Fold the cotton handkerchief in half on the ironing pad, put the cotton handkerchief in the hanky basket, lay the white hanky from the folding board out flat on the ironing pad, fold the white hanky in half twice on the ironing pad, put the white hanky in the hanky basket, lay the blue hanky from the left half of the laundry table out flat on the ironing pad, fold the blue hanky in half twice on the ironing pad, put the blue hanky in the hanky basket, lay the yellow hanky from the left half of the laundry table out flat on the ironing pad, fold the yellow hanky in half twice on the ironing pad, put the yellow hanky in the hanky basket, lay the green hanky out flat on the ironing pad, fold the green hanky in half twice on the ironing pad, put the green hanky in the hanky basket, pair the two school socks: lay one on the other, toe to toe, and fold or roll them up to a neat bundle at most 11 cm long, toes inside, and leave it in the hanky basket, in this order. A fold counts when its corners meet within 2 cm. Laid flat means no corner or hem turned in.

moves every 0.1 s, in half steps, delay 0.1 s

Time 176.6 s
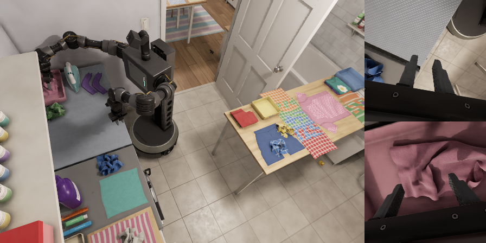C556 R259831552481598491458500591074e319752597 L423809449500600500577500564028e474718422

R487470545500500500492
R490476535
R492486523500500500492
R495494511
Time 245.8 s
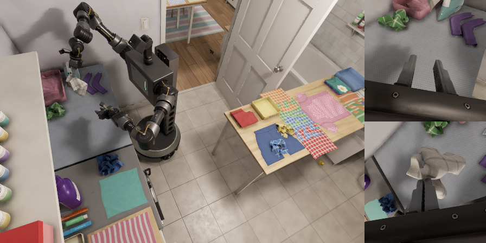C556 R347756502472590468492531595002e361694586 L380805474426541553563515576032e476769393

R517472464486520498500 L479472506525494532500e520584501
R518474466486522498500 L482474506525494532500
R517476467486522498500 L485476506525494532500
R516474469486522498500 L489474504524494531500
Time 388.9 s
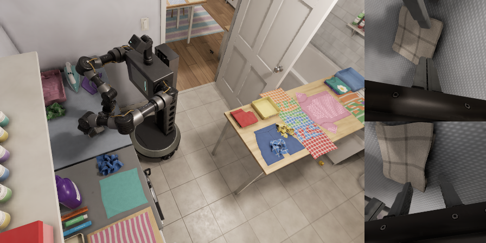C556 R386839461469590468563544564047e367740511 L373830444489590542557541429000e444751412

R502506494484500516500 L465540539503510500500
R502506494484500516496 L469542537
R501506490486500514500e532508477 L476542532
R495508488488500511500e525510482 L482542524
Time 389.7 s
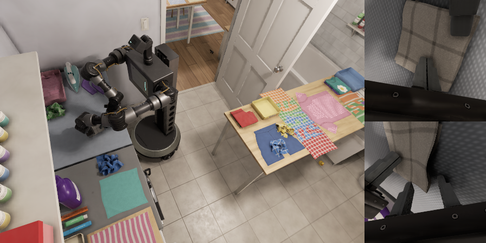C556 R385842457456578455555563556044e377743504 L364845454492589545553542426000e431762424

R486500488e485510506
R489500491499500502500e486514504
R493494496492500509500
R497486500484500516500
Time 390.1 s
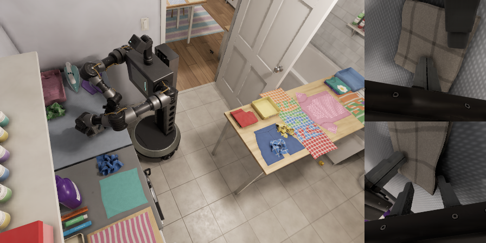C556 R382841456454576454553565554043e375745505 L364845455492589545553542426000e431762423

R498486499480500517500
R496490499481500516500
R490496497487500512500
R484500494494500508500
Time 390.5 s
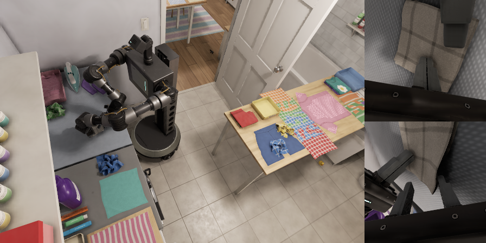C556 R382839455447565446546576546043e380746501 L364845454492589545553542426000e431763424

R487500494
hold
R500500500
hold
hold
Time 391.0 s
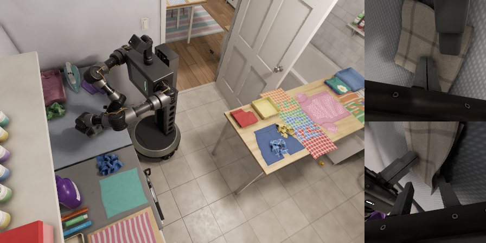C556 R380839455446563445544578545043e381747501 L364845454492589545553542426000e431762423

hold
R502498501
R506494502
R509492505
R508492506503500497500
R509494508504500495500
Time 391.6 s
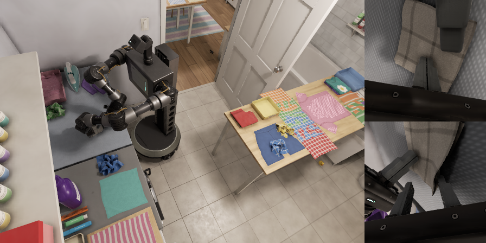C556 R381839455446563445544578545043e382747501 L364845454492589545553542426000e431762423

R509496508505500494500
R511500509509500492500
R509502511511500491500
R511504515512500489500
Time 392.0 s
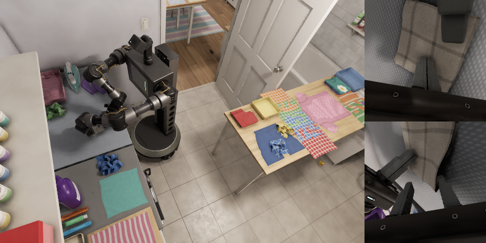C556 R383838457449568447547574548043e380745502 L364845454492589545553542426000e431762423

R511504517513500488500
R516506524516500484500
R517506530516500484500
R513504522512500489500
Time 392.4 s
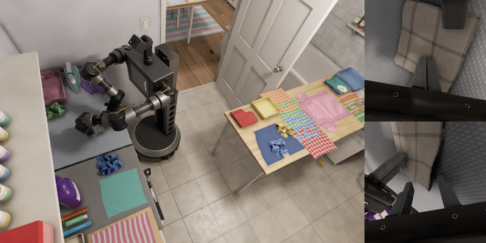C556 R385839461455577454554564555043e375743505 L364845454492589545553542426000e431762423

hold
hold
hold
R503500503500496500500e503494500 L503502503
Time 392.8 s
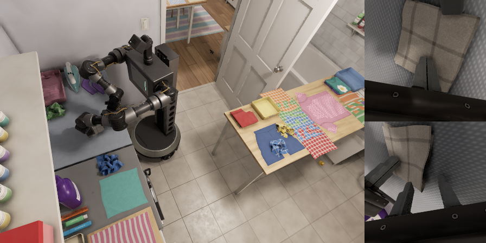C556 R387839463459581458557559558043e373742506 L364845454492589545553542426000e431762423

R507498504500494500500 L506502505
R513496506500490500500 L509500508
R518496507500488500500 L514500509
R518494507500488500500 L515502510
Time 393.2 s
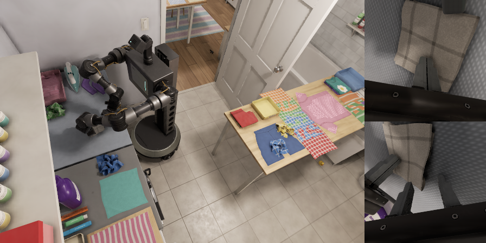C556 R388839464460581457554559560043e374741507 L365845455492589545553542426000e432762422

R518494507500488500500 L514502512
R518494507500488500500 L514500512
R515496507500488500507 L512502510
R510498506500492500500 L509502508
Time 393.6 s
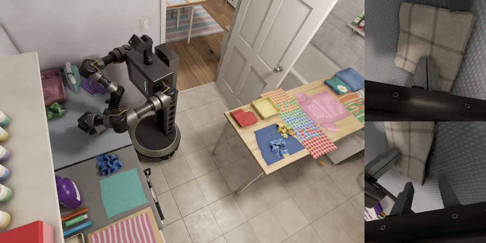C556 R393838466465581453548559565043e373740507 L368845457492589544553542426000e435763420

R507498504500494500500 L506502505
hold
hold
hold
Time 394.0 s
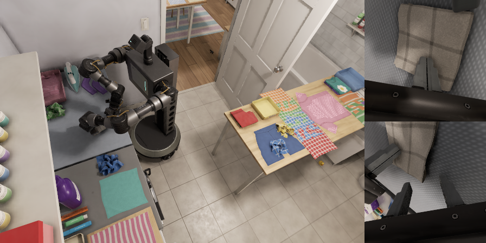C556 R394837466467581452545559567050e373740507 L369845458492589545553542426000e435763419

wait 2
R502500501 L502494501495500496508e493484512
R503498503 L503488503488502493515e482466521
R505496507 L503480505481504489500e472458537
R506496508500498500500 L504476508478504486523
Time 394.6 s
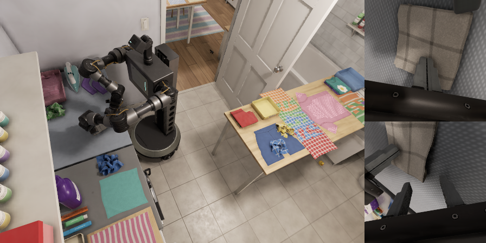C556 R394837466467581452545559567050e373740507 L370844458494591541554538425001e434760421

R509498508 L507480511474504484500
R508496506500498500500 L511488512474502484509
R508496506 L512496513474502484500
R508496506500498500500 L514500514474504484505
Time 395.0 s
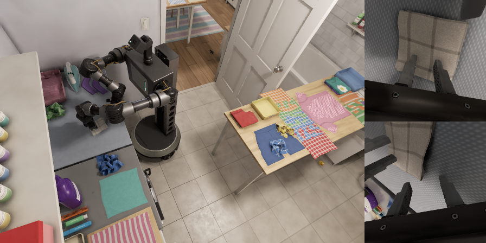C556 R396836468467581451545559568050e375739507 L372840460506597523555517418033e425751434

R509496508 L513508516478504486500
R509496508498498499500 L510516513483502489500
R509498505 L508522506490502494500
R506498505500498500500 L505524504
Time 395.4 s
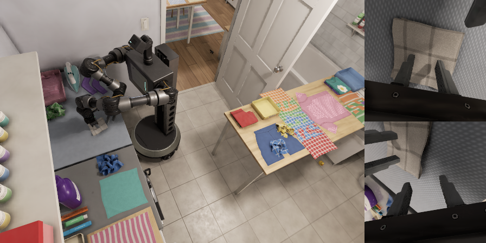C556 R397836469468581451544559568050e375738507 L374842463514598510554501416038e421750442

R505498504 L502520501
R503498503 L502516501
hold
hold
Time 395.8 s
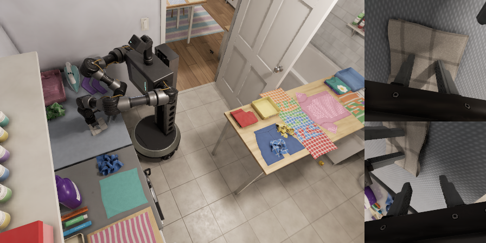C556 R398835470469581450543559568050e376738506 L374846463515598508554499416038e420753443

hold
hold
hold
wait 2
B498500500
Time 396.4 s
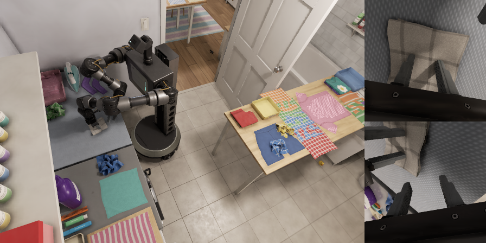C556 R398835470468581450543559568050e376738506 L374846464515599508554499416038e420753443

B497500500
B496500500
B494500500
B493500500
